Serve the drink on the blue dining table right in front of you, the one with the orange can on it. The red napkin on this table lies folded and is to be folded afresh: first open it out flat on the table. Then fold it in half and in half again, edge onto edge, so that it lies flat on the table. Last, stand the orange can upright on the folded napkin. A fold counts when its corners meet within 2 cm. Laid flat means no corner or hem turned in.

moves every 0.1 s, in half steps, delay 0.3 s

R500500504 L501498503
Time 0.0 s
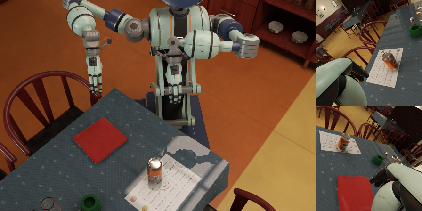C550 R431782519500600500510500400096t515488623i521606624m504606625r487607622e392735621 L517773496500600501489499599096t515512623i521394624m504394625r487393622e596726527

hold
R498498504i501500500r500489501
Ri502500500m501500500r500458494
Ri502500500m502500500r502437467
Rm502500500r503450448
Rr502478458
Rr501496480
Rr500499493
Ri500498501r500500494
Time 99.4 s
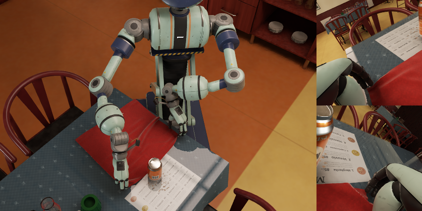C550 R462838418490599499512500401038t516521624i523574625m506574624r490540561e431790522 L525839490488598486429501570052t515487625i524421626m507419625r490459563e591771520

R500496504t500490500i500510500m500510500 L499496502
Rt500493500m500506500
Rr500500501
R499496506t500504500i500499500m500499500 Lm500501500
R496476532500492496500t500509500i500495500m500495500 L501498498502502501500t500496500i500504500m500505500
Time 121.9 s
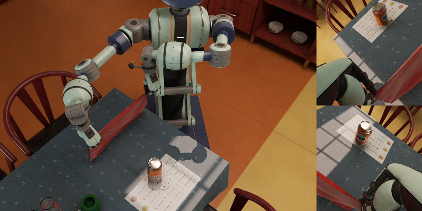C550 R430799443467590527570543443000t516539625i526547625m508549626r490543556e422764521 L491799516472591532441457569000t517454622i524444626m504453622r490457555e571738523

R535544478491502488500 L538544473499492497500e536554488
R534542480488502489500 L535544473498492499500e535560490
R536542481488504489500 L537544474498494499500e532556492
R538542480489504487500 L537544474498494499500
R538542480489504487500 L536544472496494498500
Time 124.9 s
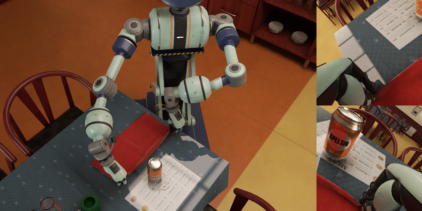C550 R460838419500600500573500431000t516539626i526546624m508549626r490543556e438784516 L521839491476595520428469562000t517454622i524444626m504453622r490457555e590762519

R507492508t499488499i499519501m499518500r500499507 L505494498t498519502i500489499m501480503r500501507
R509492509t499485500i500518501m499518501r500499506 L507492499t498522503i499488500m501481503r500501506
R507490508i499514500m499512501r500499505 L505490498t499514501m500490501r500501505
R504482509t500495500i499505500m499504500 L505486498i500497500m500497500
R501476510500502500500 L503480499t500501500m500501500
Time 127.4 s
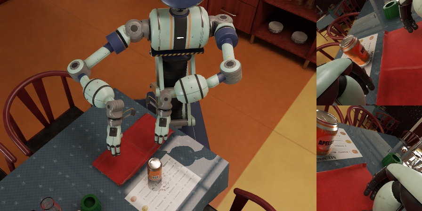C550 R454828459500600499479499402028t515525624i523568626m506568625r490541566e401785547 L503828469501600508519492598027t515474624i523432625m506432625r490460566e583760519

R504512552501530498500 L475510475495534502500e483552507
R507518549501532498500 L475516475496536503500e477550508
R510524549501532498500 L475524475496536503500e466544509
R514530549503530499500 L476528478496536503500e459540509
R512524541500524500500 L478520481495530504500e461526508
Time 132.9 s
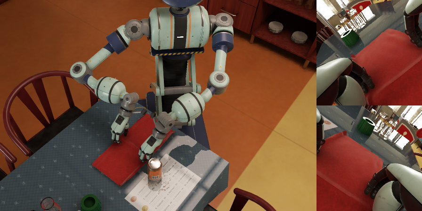C550 R456839478500600499437499422033t515523624i524571625m507571625r490541566e404793548 L491841454500600499569501572032t515476624i524429625m506429625r490460566e573779521

Rm500503502 L497496501t499499500
L497500501501500498500
Ri500501500 L497506501
L498512504
L502510505
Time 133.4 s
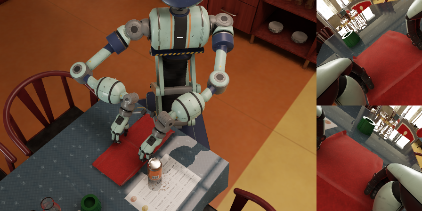C550 R456839478500600499437500422033t515522624i524570625m506570625r490541566e404793548 L490839453500600500569500572033t515478624i524429625m506430625r490460566e572778521

Rm500504501
R500508504 Lt500499500
hold
Rm500504502 Lm500499500
Rt501500500 L502502505
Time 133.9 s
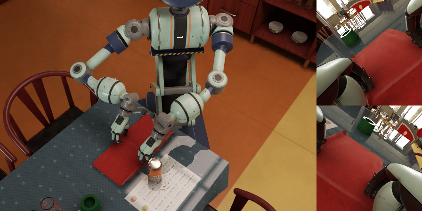C550 R456839478500600499437499422033t515522624i524571625m506571625r490541566e404793548 L490841453500600500569500572033t515477624i523429625m506430625r490460566e570779522

Ri500499500
L502504505
hold
Rt500499500 L502506505
Li501500500
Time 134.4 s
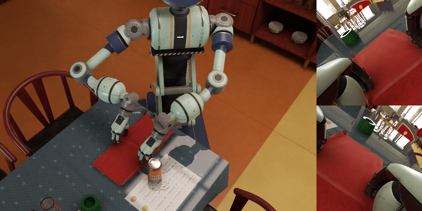C550 R456839478500600499437499422033t515523624i524571625m506571625r490541566e404793548 L490841453500600500569500572033t515477624i523429625m506429625r490460566e571779522

hold
hold
Rt500502500i500498500m500498501 Lt500497500i500502500m500503500
R499506502t500505500i500496500m500495500 Lt500495500i500505500m500505500
Ri500496500m500495500 L500504504
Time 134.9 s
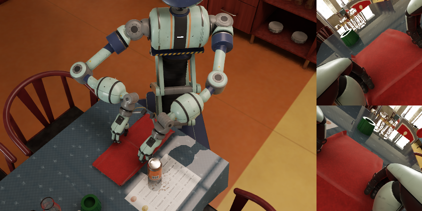C550 R456839478500600499437499422033t515523624i524570625m506571625r490541566e404793548 L490841453500600500569500572033t515477624i524429625m506429625r490460566e570779522

Rt500504500i500496500m500495500 Lt500495500i500504500m500505500
Rt500504500i500496500m500496500 L502504505t500496500i500504500m500505500
Rt500504500i500496500m500496500 Lt500496500i500504500m500505500
Rt500504500i500496500m500496500 Lt501496500i500504500m500505500
R498506504t500504500i500496500m500496500 Lt501496500i500504500m500505500
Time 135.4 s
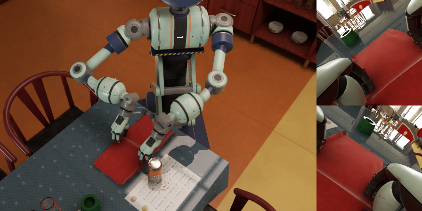C550 R456839478500600499437500422021t515528624i524565625m506564625r490541566e404793548 L490841453500600500569500572021t514471624i524435625m507436625r490460566e570779522

Rt500504500i500496500m500496500 Lt500495500i500504500m500505500
Rt500504500i500496500m500496500 Lt500495500i500504500m500505500
Rt500504500i500496500m500496500 Lt500495500i500504500m500505500
Rt500504500i500496500m500496500 Lt500495500i500504500m500505500
Rt500504500i500496500m500496500 L502506505t500495500i500504500m500505500
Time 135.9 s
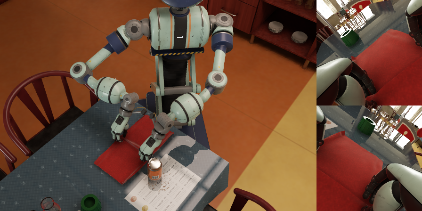C550 R456839478500600499437500422009t515534624i524558625m506557625r490541566e404793548 L490841453500600500569500572008t515465624i524442625m507443625r490460566e570779522

Rt500505500i500496500m500496500 Lt500494500i500504500m500505500
Rt499505500i500496500m500496500 Lt500493500i500505500m500506500
R499508502t499506500i500495500m500496500 L503504504t501497499i499505499m500503499
Rt499501499i500494499m500495500 Li499506499m499501499
R498508504t500503499m500497500 Lt501488496i498504498m499506497r500500499
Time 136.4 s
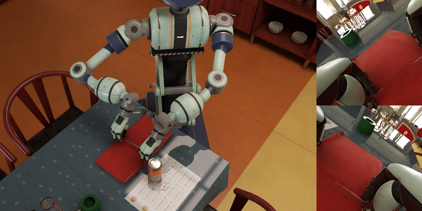C550 R456839478500600499437500422000t516538625i524553626m506552625r490541566e404793548 L490840453500600500569500572000t514463626i525447626m507449626r490460566e570779522

Rt500511497i498496498m499496498r500500499 Lt502481494i498507497m499509496r500500497
R500506504t501519494i497494497m499494496r500500497 Lt503475491i497509496m499512494
Rt502524491i497491496m499492495 Lt503474491r500500497
Rr500500497 Li497508496r500500497
Ri497489496r500500497 Lm496512494r500500497
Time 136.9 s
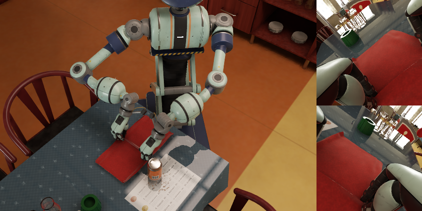C550 R456839478500600499437500422000t515539625i524551626m506550625r490541565e404793548 L490840453500600500569500572000t515463626i524451625m509450626r490460564e570779522

Lr500500497
Ri496490496r500500497 Lr500500497
hold
Rr500501497 Li498509496r500499498
Lr500499498
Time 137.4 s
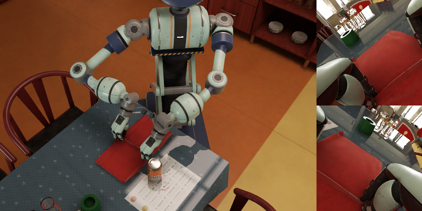C550 R456839478500600499437500422000t516539625i525551626m506550625r490541561e404793548 L490840453500600500569500572000t514462626i523450625m503452625r490460560e570779522

Rr500501498
Rr500501498 Lr500499499
hold
Rr500501499 Lr500498499
hold
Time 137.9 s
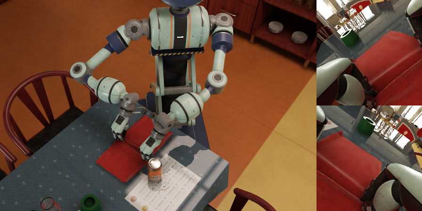C550 R456839478500600499437500422000t516539625i525551626m506550625r490542557e404793548 L490840453500600500569500572000t514462626i524451625m502452625r490459557e570779522

R498502504 L504502505
R496480503 L504480505
R496452503499500502500 L503450504499498502500
R497432501495500504500 L502428501495498504500
R496428500495500504500 L500426500495500504500
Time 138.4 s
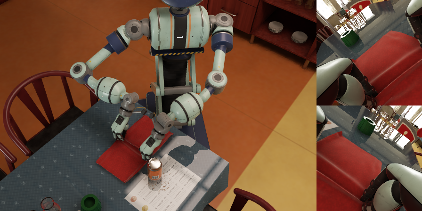C550 R456838478500600500437500422000t516540625i525551626m506550625r490543556e404793548 L490839453500600500569500572000t514462626i524451625m502453625r490457556e571779522

R494428499495500504500 L498426499495500504500
R492430498495500504500 L496428498494500506500
R493432496495500504500 L497428496494500506500e495472497
R492430493494500506500 L496428495494500506500e489470499
R490430493494500506500 L495428493493500505500e485470499
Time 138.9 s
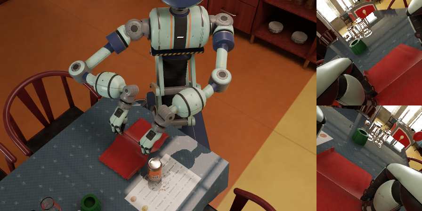C550 R455821477497600496437495422000t516540625i525551626m506550625r490543556e403787545 L489823451497600497569505572000t515462626i524451625m502453625r490457556e575771520

R489432492494500506500e512480474 L492428493493500505500
R488434489493500505500e511476476 L492430493495500504500
R488430489493500505500e511466476 L491426491495500504500e472464505
R488434489495500504500e508464477 L491432491495500504500e470468504
R486436488495500504500e507462479 L490432490493500505500e469476503
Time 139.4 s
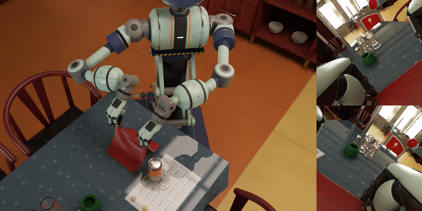C550 R453801474492599490438487423000t516540625i525551626m506550625r490543556e404780541 L487802448491599491568513572000t515462626i524451625m502453625r490457556e574760519

R490458493e510474482 L494456494
R496484500 L499482502
hold
hold
hold
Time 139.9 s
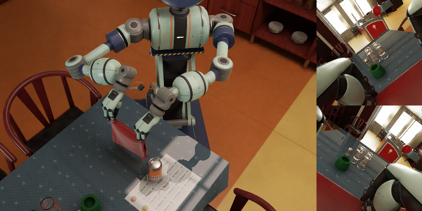C550 R450788471489599487438483423000t516540625i525551626m506550625r490543556e404772539 L484790445488599487568517571000t515462626i524451625m502453625r490457556e571753520

hold
hold
hold
hold
hold
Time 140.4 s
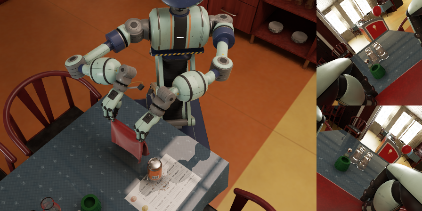C550 R450788471489599487438483423000t516540625i525551626m506550625r490543556e404772539 L484790445488598487568517571000t515462626i524451625m502453625r490457556e572753520

hold
hold
hold
hold
hold
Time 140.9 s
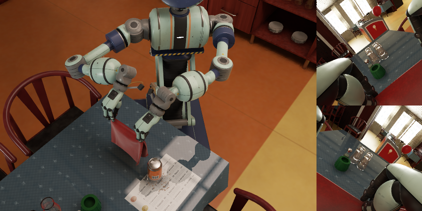C550 R450788471489599487438483423000t516540625i525551626m506550625r490543556e404772539 L484790445488598487568517571000t515462626i524451625m502453625r490457556e572753520

hold
hold
hold
hold
hold
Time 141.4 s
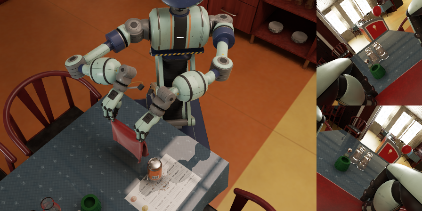C550 R450788471489599487438483423000t516540625i525551626m506550625r490543556e404772539 L484790445488598487568517571000t515462626i524451625m502453625r490457556e572753520

hold
Li497508496
hold
hold
hold
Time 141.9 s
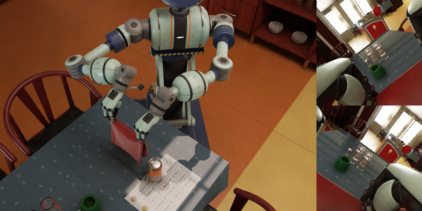C550 R450788471489599487438483423000t516540625i525551626m506550625r490543556e404772539 L484790445488598487568517571000t515462626i524451625m502453625r490457556e572753520

hold
hold
hold
hold
hold
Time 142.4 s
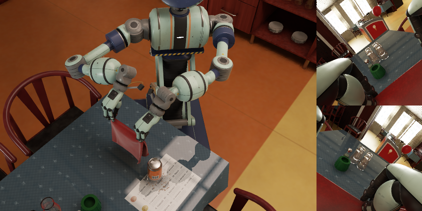C550 R450788471489599487438483423000t516540625i525551626m506550625r490543556e404772539 L484790445488598487568517571000t514462626i523451625m502453625r490457556e572753520

hold
hold
hold
hold
hold
